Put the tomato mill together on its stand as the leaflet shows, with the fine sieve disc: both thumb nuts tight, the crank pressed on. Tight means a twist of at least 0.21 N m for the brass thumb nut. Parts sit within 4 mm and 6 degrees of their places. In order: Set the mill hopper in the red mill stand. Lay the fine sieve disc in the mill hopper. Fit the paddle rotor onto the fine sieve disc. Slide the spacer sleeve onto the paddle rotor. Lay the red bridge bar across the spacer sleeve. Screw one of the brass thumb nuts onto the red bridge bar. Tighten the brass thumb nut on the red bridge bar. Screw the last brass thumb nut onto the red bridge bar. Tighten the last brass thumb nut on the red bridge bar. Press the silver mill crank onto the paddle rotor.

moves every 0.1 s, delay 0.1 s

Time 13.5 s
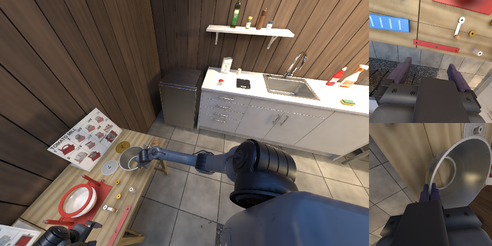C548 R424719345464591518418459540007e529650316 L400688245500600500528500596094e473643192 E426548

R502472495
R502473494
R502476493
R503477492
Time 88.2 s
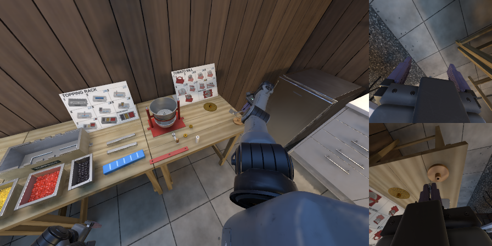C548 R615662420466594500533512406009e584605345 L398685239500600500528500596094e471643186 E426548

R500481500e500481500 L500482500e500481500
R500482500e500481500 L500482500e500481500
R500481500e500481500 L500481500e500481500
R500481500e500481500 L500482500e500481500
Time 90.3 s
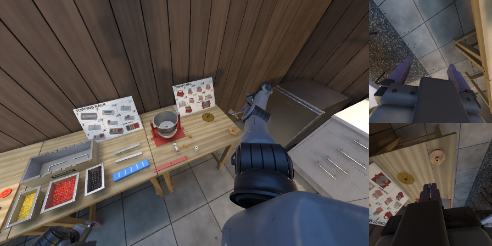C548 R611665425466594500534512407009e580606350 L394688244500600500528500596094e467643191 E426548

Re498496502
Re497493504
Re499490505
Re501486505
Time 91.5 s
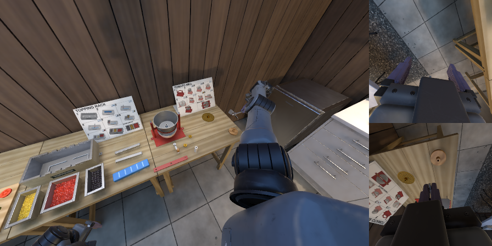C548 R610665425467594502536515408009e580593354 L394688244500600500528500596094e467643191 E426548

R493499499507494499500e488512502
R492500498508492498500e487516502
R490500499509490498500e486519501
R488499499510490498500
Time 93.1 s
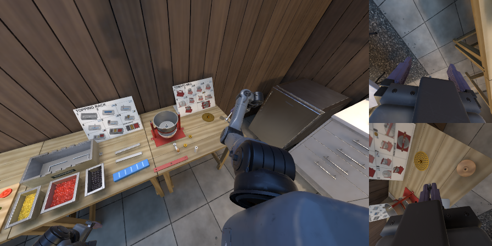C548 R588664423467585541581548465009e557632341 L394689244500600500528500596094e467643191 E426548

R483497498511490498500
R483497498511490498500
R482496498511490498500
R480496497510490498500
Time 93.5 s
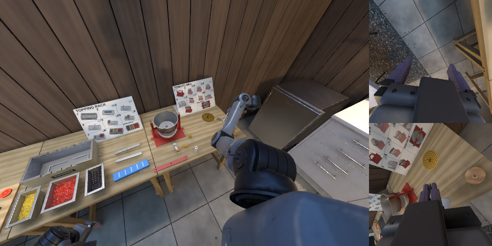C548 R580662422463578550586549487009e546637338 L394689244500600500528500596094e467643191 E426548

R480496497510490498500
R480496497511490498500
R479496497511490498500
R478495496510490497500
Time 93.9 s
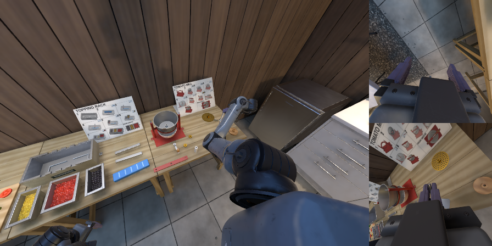C548 R571660421457571556588546509009e535638336 L394689244500600500528500596094e467643191 E426548

R478494496510490497500
R477495496511490498500
R476494495511490499500
R475494495511490498500
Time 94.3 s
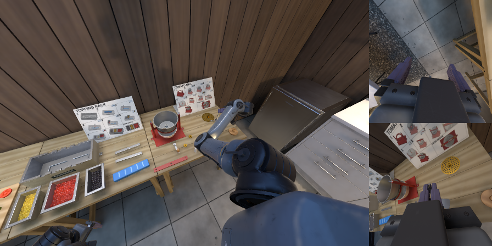C548 R559658418450562561586538532009e521637334 L394689244500600500528500596094e467643191 E426548

R476494495511490497500
R475493495510490498500
R474493495510490498500
R473493495511490498500e480493495
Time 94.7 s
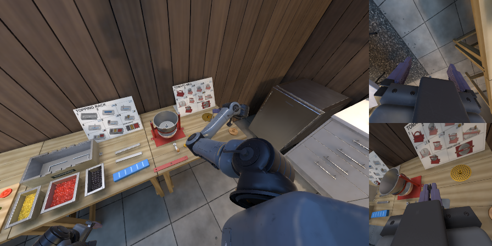C548 R548655416443554562581528551009e511634332 L394689244500600500528500596094e467643191 E426548

R472492494511490498500
R471493493511490498500
R470492493511490498500
R470493494510490498500
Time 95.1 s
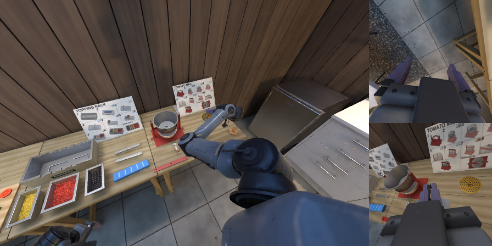C548 R537652413436546562574516565009e504631330 L394689244500600500528500596094e467643191 E426548

R474493495509491498500
R478494495508492498500
R481494496507494498500
R484495497505495499500
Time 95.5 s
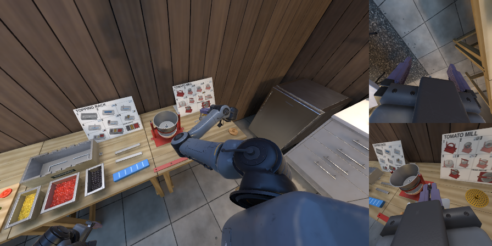C548 R525649411430540559565504575009e496627327 L394689244500600500528500596094e467643191 E426548

R488497497504496500500e495499496
R492498498503498500500
R496499499501499500500
hold
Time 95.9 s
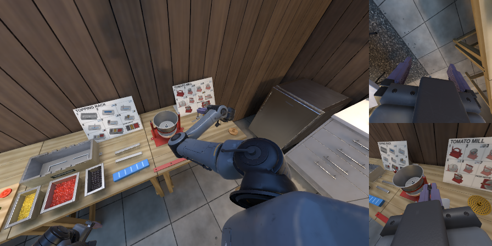C548 R521648410427538557562500579009e492626326 L394688244500600500528500596094e467643191 E426548

hold
hold
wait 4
R496499499500501500500
R492497496500502500500
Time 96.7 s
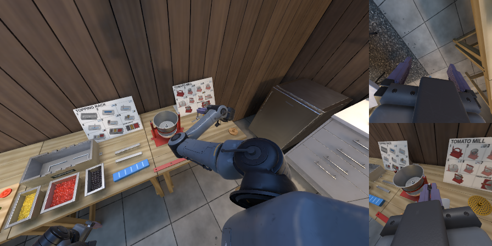C548 R520648410427538557562500579009e493626326 L394688244500600500528500596094e467643191 E426548

R487496494501504500500
R483496493501505500500
R478495491500506501500
R475495489500507501500
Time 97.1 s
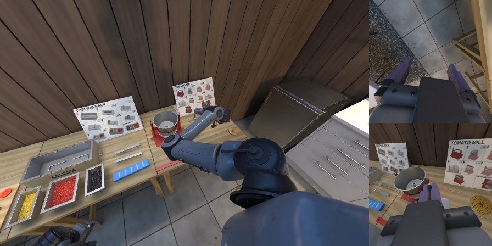C548 R514646407431537562567499574009e486623321 L394688244500600500528500596094e467643191 E426548

R473494489500507500500
R473494491500507500500
R473494492501507500500
R473494492501507500500
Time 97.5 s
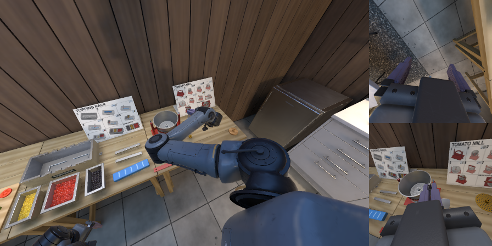C548 R502644403438537570575499566009e472610312 L394688244500600500528500596094e467643191 E426548

R476495494500507501500
R479496496499506501500
R480497498500505500500
R479498498500505499500e524408528
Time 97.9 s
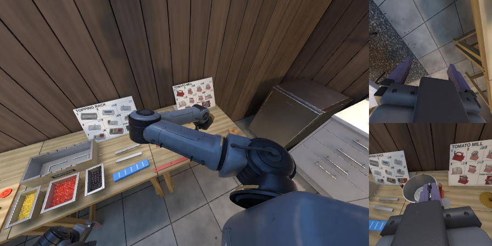C548 R492642400446536576581499558009e465578314 L394688244500600500528500596094e467643191 E426548

R477497499499505500500e537415528
R476497500499505501500e543433527
R476498502500505500500e542453525
R478499504500505500500e514481504
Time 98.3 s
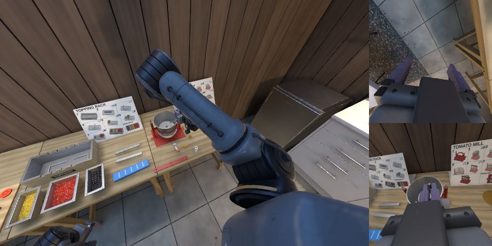C548 R482641400452536580585500552009e480542327 L394689244500600500528500596094e467643191 E426548

R481498506500504500500e469514469
R483498505501503500500e460524461
R484499506501503500500e478516476
R486499509501504500500e487511484
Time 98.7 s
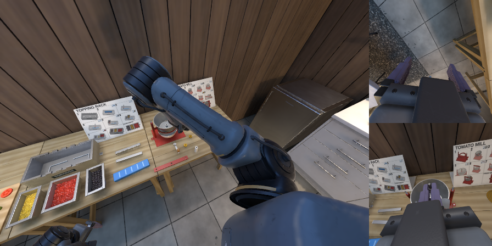C548 R473641402456536582588500547009e475543320 L394689243500600500528500596094e467643191 E426548

R480500512500504500500e485514481
R476503514500504500500e483520479
R478504518500503500500e484525481
R483508519500502500500e486531485
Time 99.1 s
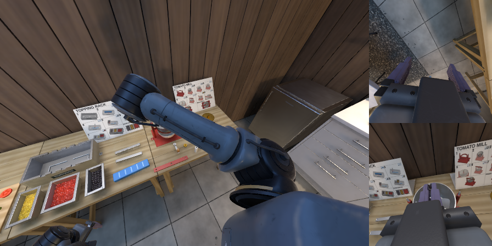C548 R464642408461536585591500542009e468549311 L394689243500600500528500596094e467643191 E426548

R490517515e487538489
R495525509e490542492
R498526504e493539493
R500522501e495532493
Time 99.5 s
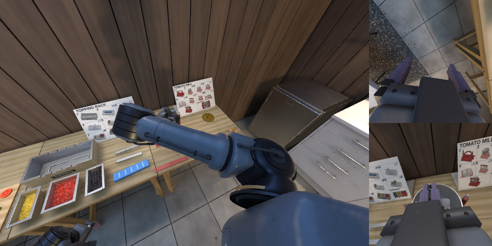C548 R460652414462536585591500541009e462570306 L394689244500600500528500596094e467643191 E426548

R500515500
R500511500e499516496
R500505500
hold
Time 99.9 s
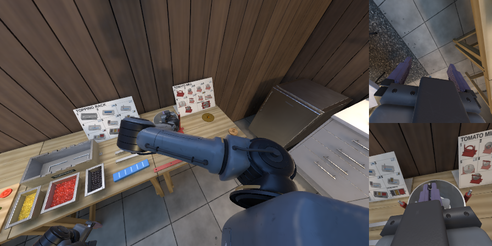C548 R460657414462536585591500541009e461576304 L394689244500600500528500596094e467643191 E426548

hold
hold
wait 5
R500503500
R500506501e499512496
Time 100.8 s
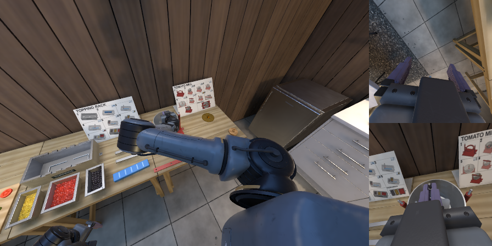C548 R460657414462536585591500541009e461577304 L394689244500600500528500596094e467643191 E426548

R500509501
R500511500e500516496
R500512501
R499513500e502517498
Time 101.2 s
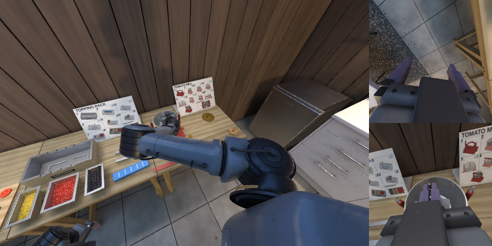C548 R460661414462536585591500541009e461582302 L394688244500600500528500596094e467643191 E426548

R500510500e501516495
R500507500
hold
hold
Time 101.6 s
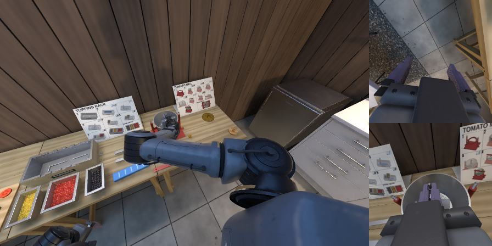C548 R460665414462536585591500541009e461589301 L394688244500600500528500596094e467643191 E426548

hold
R500500500
hold
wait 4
R500500500e500507495
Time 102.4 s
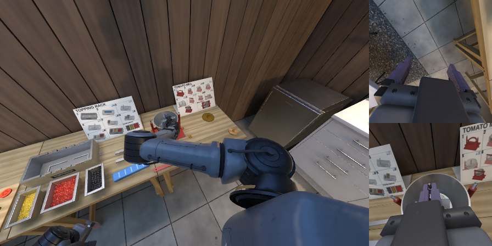C548 R460665414462536585591500541009e462589301 L394688244500600500528500596094e467643191 E426548

R500501500
R500503499e501510494
R500503500
R500503500e501510494
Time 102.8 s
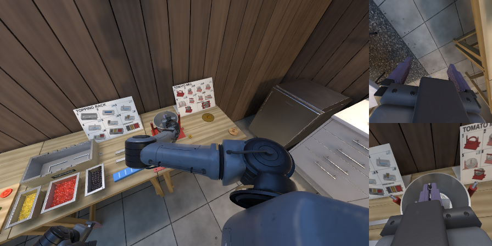C548 R460667414462536585591500541009e462592299 L394689244500600500528500596094e467643191 E426548

R500503500
R500502500e501510494
R500502500
hold
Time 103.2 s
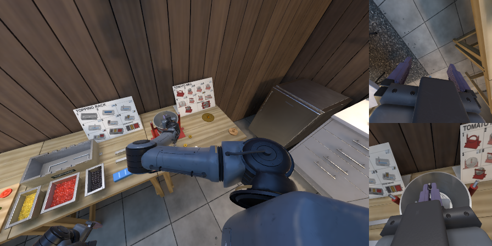C548 R460668414462536585591500541009e462596297 L394689244500600500528500596094e467643191 E426548

hold
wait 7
R500501501
R500502501
R500503500
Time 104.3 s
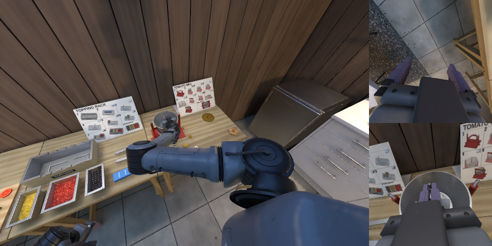C548 R460669414462536585591500541009e462597297 L394689244500600500528500596094e467643191 E426548

R500503500
R500503500
R500502500
R500502500
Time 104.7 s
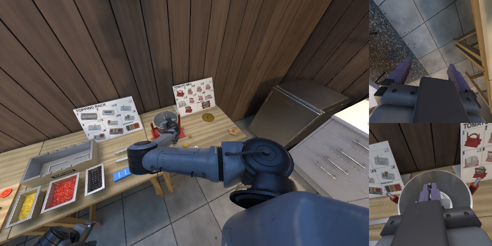C548 R460670414462536585591500541009e463598297 L394689244500600500528500596094e467643191 E426548

hold
hold
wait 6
R500500500500500500529
hold
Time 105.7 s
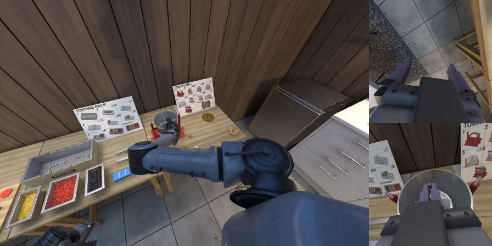C548 R460670414462536585591500541009e463599297 L394689244500600500528500596094e467643191 E426548

hold
hold
hold
R500500500
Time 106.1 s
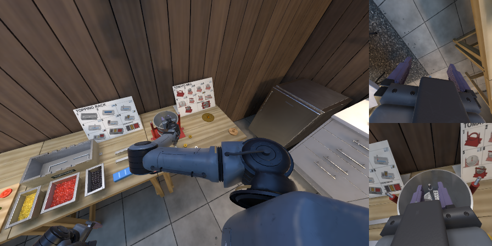C548 R460670414462536585591500541038e463599297 L394689244500600500528500596094e467643191 E426548

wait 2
R502498496
R504496491
R505494486
R507492482
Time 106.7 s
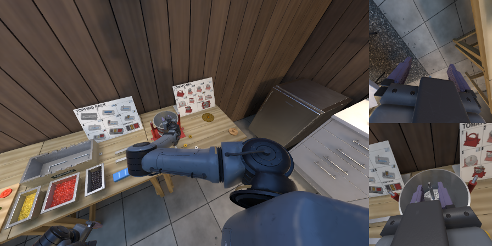C548 R461669411462536585591500541038e462598295 L394689244500600500528500596094e467643191 E426548

R509488478
R510485475
R511483475e495487480
R512483476
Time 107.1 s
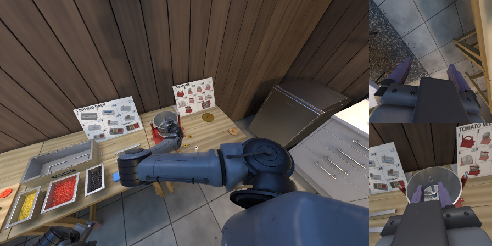C548 R465663401462536585591500541038e460594287 L394689244500600500528500596094e467643191 E426548

R510484479
R508487483
R506490487e499493491
R504493491
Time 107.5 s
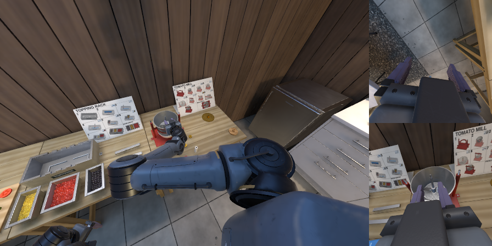C548 R470657392462536585591500541038e459589279 L394688244500600500528500596094e467643191 E426548

R502496496
hold
hold
hold
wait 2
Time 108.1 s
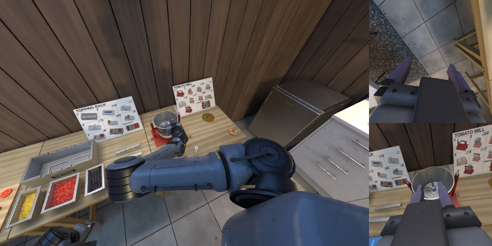C548 R470655391462536585591500541038e459588277 L394689244500600500528500596094e467643191 E426548

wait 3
R500496500e500495500 L500496500e500497500
R500488500e500488500 L500488500e500489500
R499480501e500481500 L500480500e500482500
R499475500e500477499 L500475500e499479500
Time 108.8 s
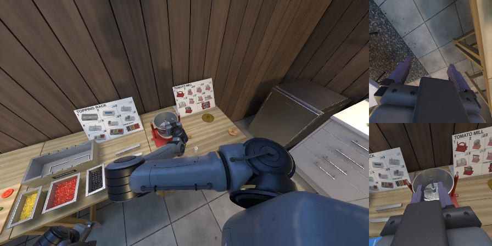C548 R471651392462536585591500541038e460585279 L396685245500600500528500596094e469641192 E426548

R500476500e500477498 L500476500e499479500
R500479500e500479499 L500478500e500480500
R500481500e500480500 L500480500e500480500
R500482500e500481501 L500483500e500480500
